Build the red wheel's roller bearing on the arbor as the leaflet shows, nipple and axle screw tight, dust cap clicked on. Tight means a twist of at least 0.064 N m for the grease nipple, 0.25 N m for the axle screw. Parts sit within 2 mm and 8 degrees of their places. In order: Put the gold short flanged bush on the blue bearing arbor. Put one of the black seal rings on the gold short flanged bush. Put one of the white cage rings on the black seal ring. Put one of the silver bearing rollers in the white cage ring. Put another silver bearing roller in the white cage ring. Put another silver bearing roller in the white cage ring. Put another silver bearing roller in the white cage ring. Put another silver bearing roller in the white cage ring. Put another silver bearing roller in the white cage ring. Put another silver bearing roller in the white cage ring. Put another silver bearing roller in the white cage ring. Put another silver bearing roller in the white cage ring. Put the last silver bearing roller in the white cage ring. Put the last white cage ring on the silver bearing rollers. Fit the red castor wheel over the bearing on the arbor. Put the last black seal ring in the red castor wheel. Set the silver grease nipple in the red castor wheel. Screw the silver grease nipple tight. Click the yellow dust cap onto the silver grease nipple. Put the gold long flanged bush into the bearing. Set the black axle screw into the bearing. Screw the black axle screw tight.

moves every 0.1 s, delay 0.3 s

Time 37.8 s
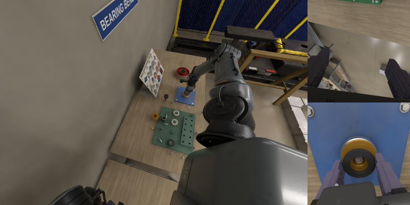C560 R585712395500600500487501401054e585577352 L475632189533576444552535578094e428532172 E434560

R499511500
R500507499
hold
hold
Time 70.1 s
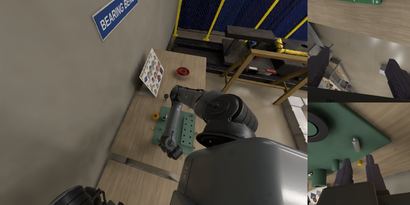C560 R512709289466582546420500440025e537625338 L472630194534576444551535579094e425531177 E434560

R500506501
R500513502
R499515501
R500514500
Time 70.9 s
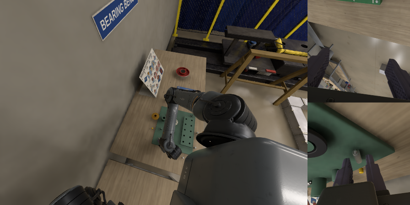C560 R512717289466582546420500440025e529625335 L472630194534576444551535579094e425531177 E434560

hold
R500500500
hold
hold
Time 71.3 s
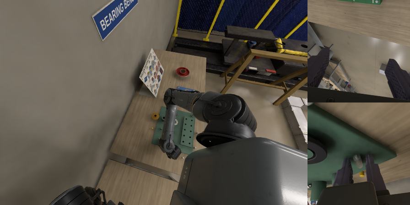C560 R515719284466582546420500440025e531627329 L475632189533576444552535578094e428532172 E434560

R500500500500500500475
hold
hold
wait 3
R500496500500501500500
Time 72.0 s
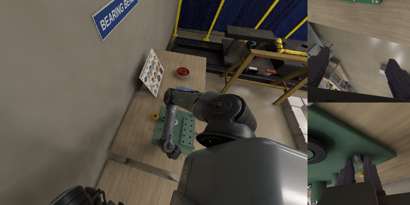C560 R515719284466582546420500440011e532627329 L475632189533576444552535578094e428532172 E434560

R500489500499502501500
R503485504497509503500
R507485512495520507500
R511487519493528509500
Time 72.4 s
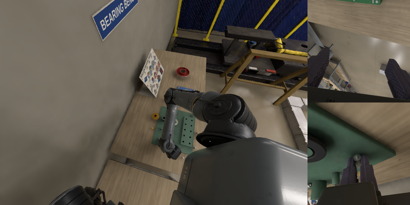C560 R512714289466582546418498443010e530625336 L472630194534576444551535579094e425531177 E434560

R514489524493531511500
R516490529494532512500
R518490531495531512500
R518491533495531512500
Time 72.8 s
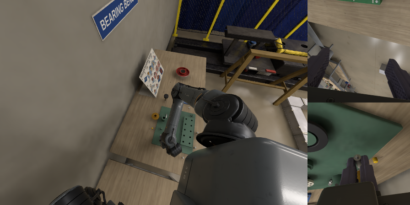C560 R521710293475583550403481483010e546622338 L475632189533576444552535578094e428532172 E434560

R519491534496531512500
R520492534497531512500
R521492535498532513500
R520493536500531514500
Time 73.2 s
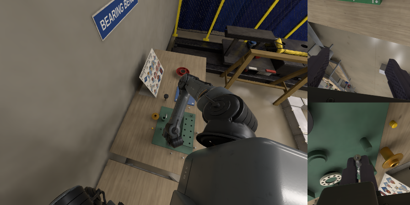C560 R528707305484583554409466525010e556611346 L475632189533576444552535578094e428532172 E434560

R520493536500531514500
R521493536501531514500
R522493537502531514500
R519494533502528514500
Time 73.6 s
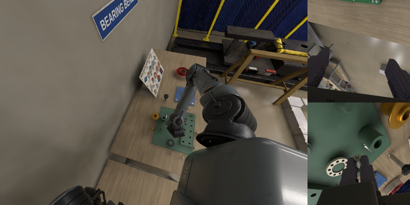C560 R538703323495581558446449567010e565599351 L475632189533576444551535578094e428532172 E434560

R516495527503523512500
R513496523503519510500
R513496523503519510500e524489495
R513495525503519510500e523490494
